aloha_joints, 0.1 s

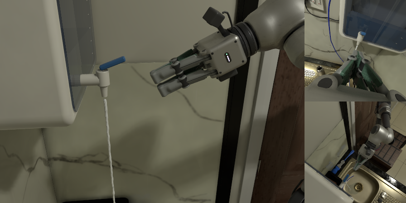R joints -31 -15 89 -36 53 40, 743 6 1539, 89 -2 -45, -2 -100 0, 0. Camera 805 471 1708, -8 -91 -41, -100 9 -1
[-0.535, -0.255, 1.548, -0.633, 0.919, 0.694, 0.00]

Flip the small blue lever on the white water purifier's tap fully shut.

[-0.538, -0.265, 1.567, -0.665, 0.882, 0.725, 0.00]
